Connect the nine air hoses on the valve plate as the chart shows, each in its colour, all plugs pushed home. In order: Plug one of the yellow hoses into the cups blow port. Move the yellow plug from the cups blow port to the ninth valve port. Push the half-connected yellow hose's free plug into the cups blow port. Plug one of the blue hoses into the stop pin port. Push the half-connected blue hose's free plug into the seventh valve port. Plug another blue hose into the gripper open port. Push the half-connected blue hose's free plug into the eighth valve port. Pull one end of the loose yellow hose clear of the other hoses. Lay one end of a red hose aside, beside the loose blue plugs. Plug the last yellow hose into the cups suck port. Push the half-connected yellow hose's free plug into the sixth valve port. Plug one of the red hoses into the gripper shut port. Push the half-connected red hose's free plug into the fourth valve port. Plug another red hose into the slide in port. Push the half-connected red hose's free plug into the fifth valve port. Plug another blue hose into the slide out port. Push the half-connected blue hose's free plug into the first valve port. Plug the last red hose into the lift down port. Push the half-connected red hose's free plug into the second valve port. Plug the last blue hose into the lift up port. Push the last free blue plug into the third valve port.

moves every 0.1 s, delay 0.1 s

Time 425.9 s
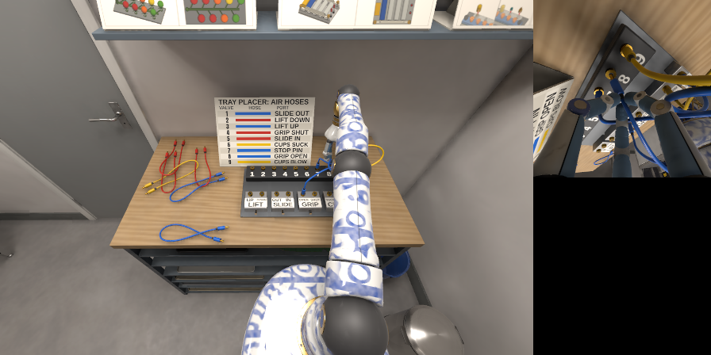C550 R567654406494595471509471405006t500490647i510507648m491505648e554601344 E500550

Rt500505500
hold
Rt500503499
R499501500t500501497
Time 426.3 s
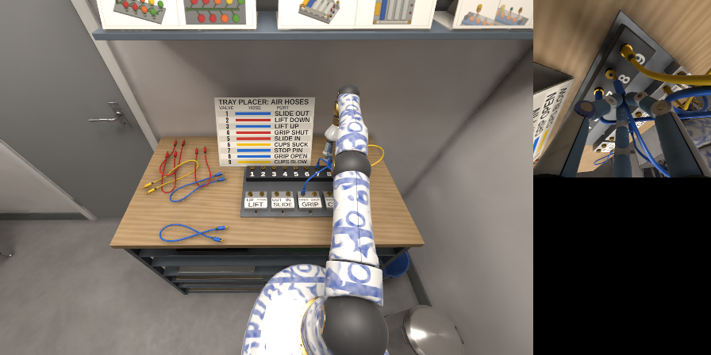C550 R567654406494595471509471405005t500492648i510508648m491506648e554601344 E500550

Rt500497498
Rt500497498
Rt500496498
Rt500497499
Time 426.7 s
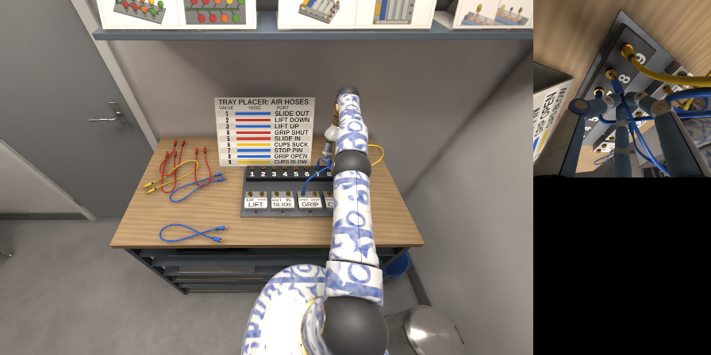C550 R567654406494595471509471405007t500489645i510506648m491505648e554601344 E500550

Rt500499501
Rt500506501
Rt500505501
Rt500505501
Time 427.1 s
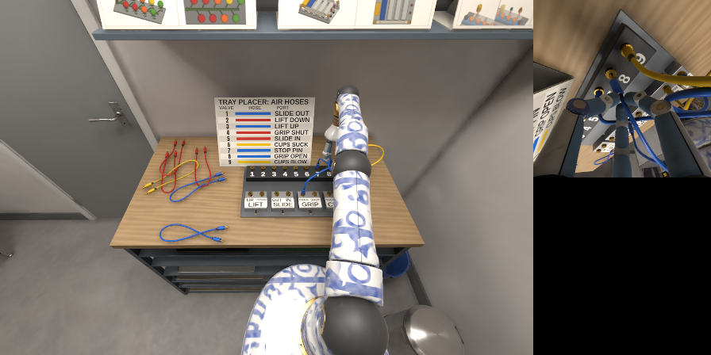C550 R567654406494595471509471405006t500490647i510507648m491505648e554601344 E500550

hold
Rt500501500
Rt500498499
Rt500496498
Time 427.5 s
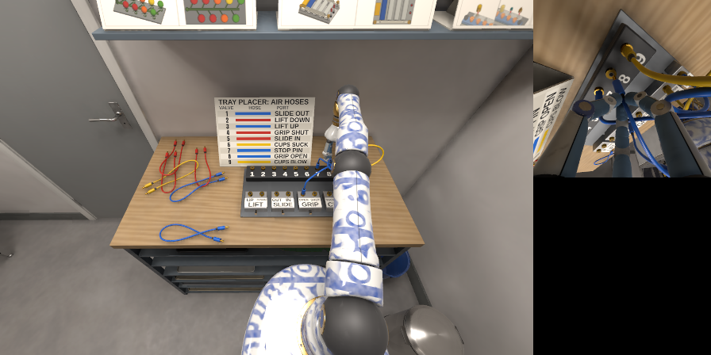C550 R567654406494595471509471405006t500490647i510507648m491505648e554601344 E500550

hold
Rt500496498
hold
Rt500499501
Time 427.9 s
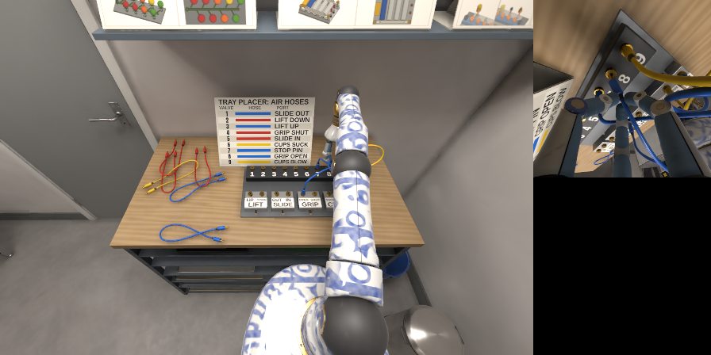C550 R567654406494595471509471405008t500486645i510506648m491505648e554601344 E500550

Rt500503502
Rt500505502
hold
Rt500505501
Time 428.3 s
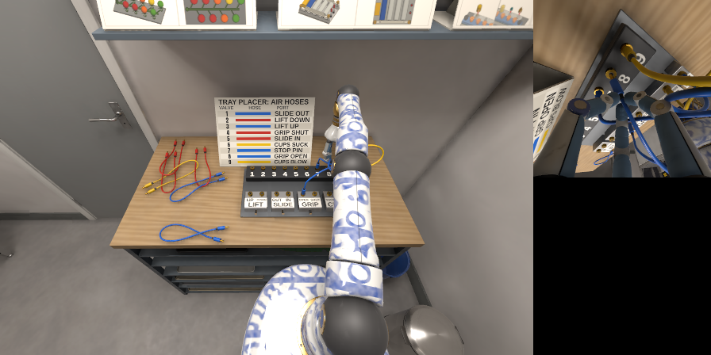C550 R567654406494595471509471405007t500488647i510506648m491505648e554601344 E500550

Rt500504500
Rt500503498
Rt500499498
Rt500496499
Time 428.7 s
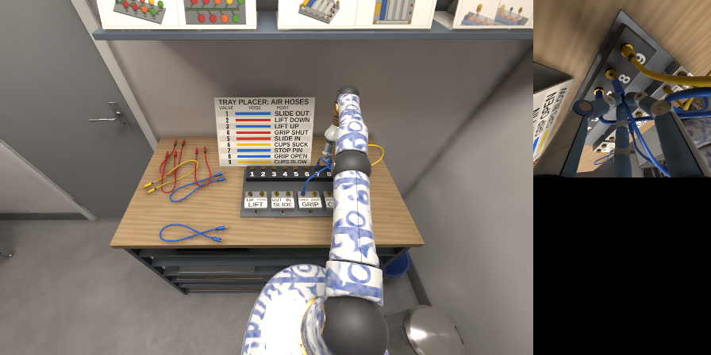C550 R567654406494595471509471405006t500490647i510507648m491505648e554601344 E500550

Rt500496498
Rt500496498
hold
Rt500501500
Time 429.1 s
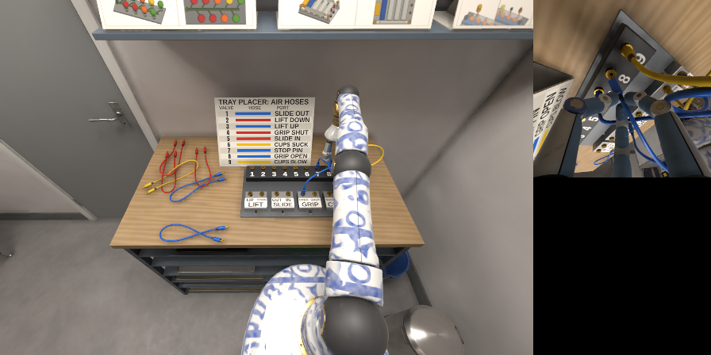C550 R567654406494595471509471405009t500485645i510506648m491505648e554601344 E500550

Rt500505502
Rt500504502
Rt500505501
Rt500505500
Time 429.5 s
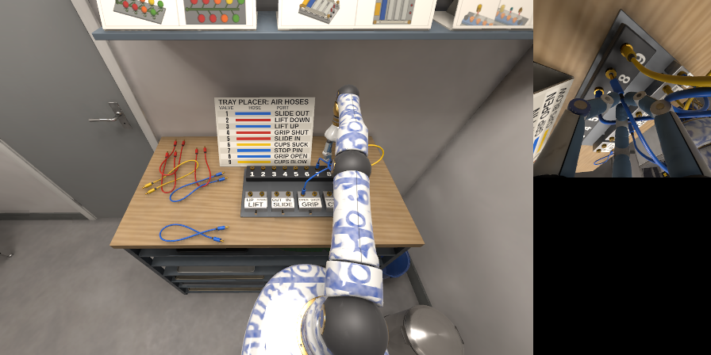C550 R567654406494595471509471405007t500488647i510506648m491505648e554601344 E500550

hold
Rt500503499
Rt500501497
Rt500495499
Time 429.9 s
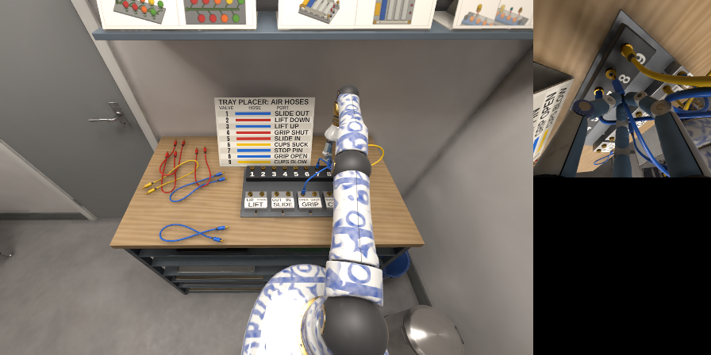C550 R567654406494595471509471405006t500490648i510507648m491505648e554601344 E500550

Rt500496499
Rt500495499
Rt500498499
Rt500501499
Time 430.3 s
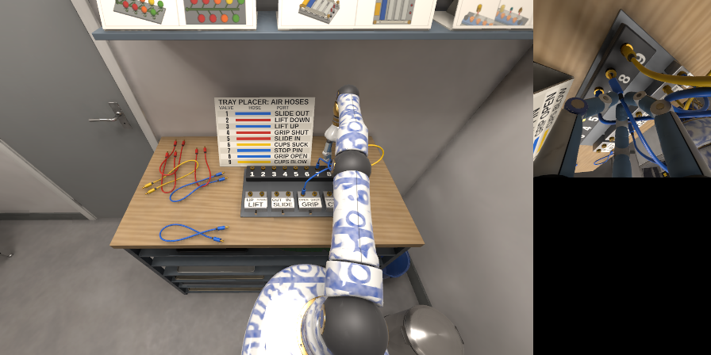C550 R567654406494595471509471405009t500485646i510506648m491505648e554601344 E500550

Rt500504501
hold
Rt500505501
Rt500505501
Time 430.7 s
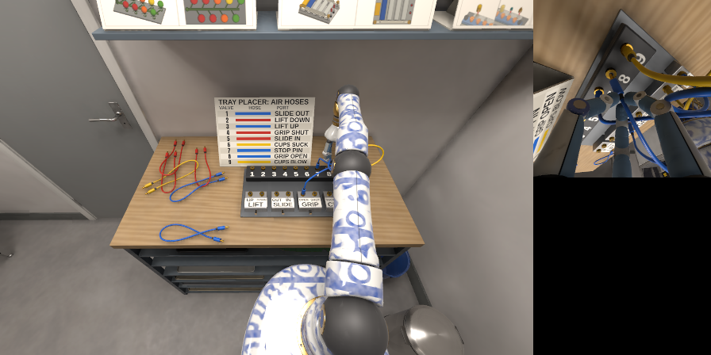C550 R567654406494595471509471405007t500488647i510506648m491505648e554601344 E500550

R500501501t500505500
R500503501e500497498
R500504500t500501498e500493498
R500503500t500495499
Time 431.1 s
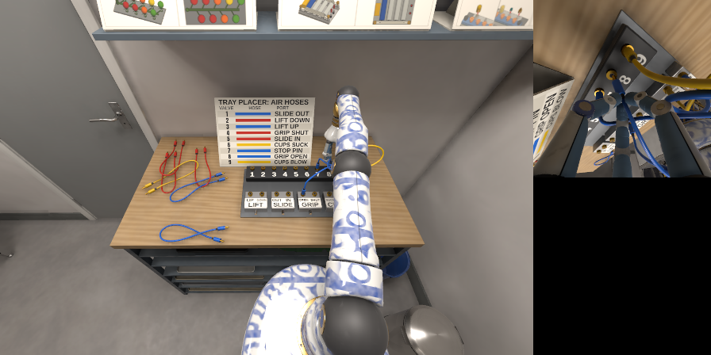C550 R567655406494595471509471405006t500490648i510507648m491506648e554600344 E500550

R500503500
R499502500t500495499
R499501499t500497498
R499502499t500500499
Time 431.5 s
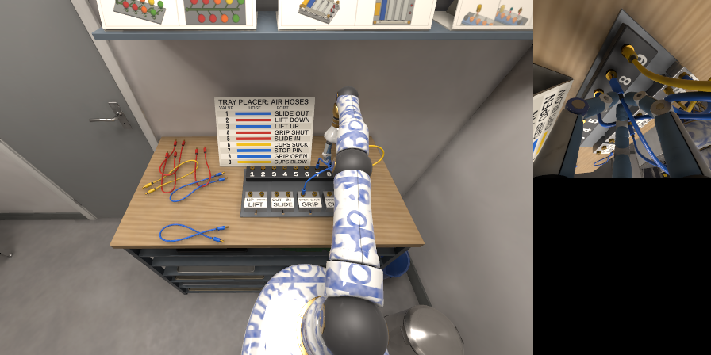C550 R566656405494595470509471405009t500485646i510506648m491505648e553598344 E500550

Rt500503500
R499501500t500504502
R499501500t500504501
R499502500t500505501
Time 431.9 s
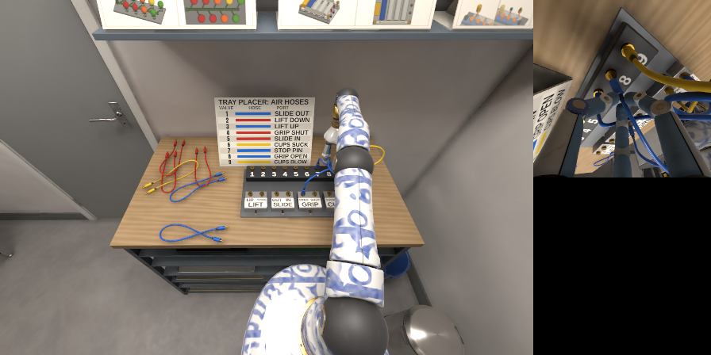C550 R566656405494595470509471405007t500488647i510506648m491505648e553596343 E500550

R500502500t500505500
R500502500
R500503500t500503498
Rt500499498
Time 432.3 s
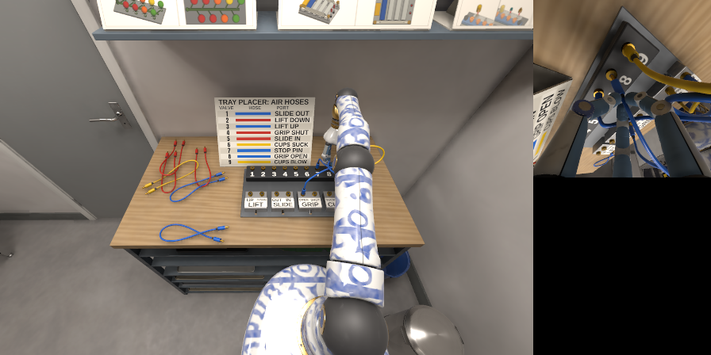C550 R566656405494595471509471405007t500490648i510508648m491507648e553596343 E500550

R500502499500500500500t500495499
Rt500496498
R500502500t500496499
hold
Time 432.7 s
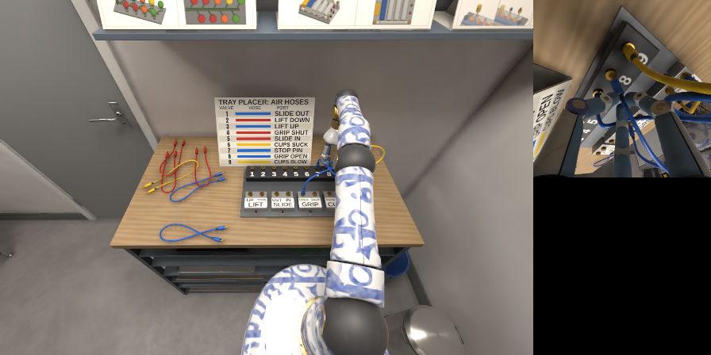C550 R566657405494595471510471405008t500486646i510507648m491505647e553595343 E500550

Rt500501501
Rt500503501i494495497
Ri496497498
R502502503502500499500t500503500i495496498
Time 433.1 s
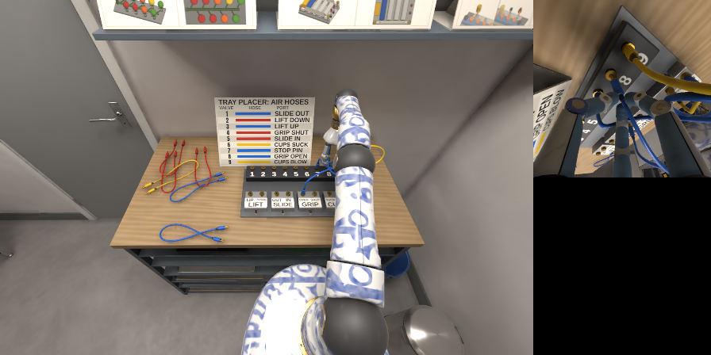C550 R566657405494595471510471405007t500487647i510506648m491505647e553595343 E500550

R503502505505500498500t500503500i493494496
R504502506506500498500t500503500
R504502506506500498500t500502501i493491495
R504504507507500498500t500500501i494490495
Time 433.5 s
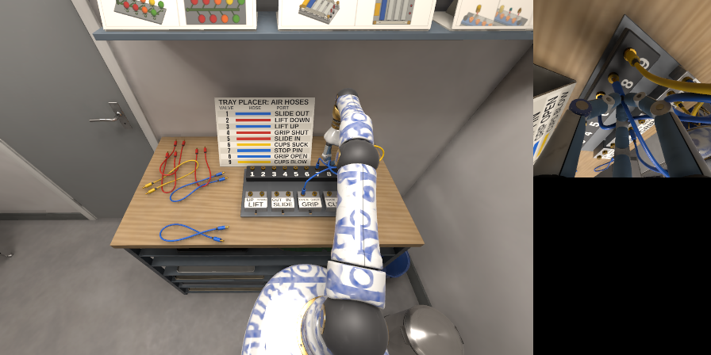C550 R567656407496597477509478403005t500490647i509507648m490505648e553588341 E500550

R503504507507500498500t500498500i494489495
Rt500497499i495489495m504498498
hold
hold
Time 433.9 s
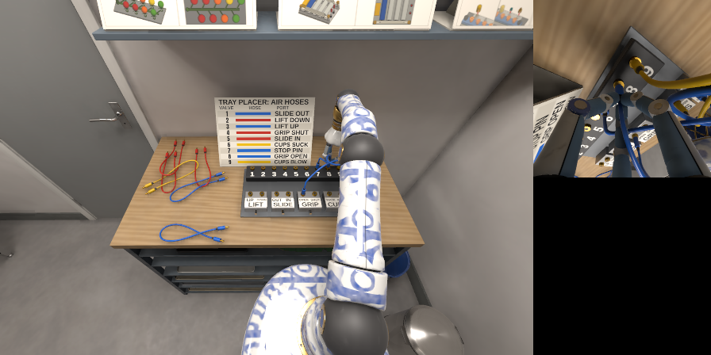C550 R568657409498599483509484402005t500486647i507501645m492504647e553584340 E500550

Rt500504499i499505501m502500499
Rt500506499i499508503m503500500
Rt500508499i499508503
Rt500509498i499507502m504496499
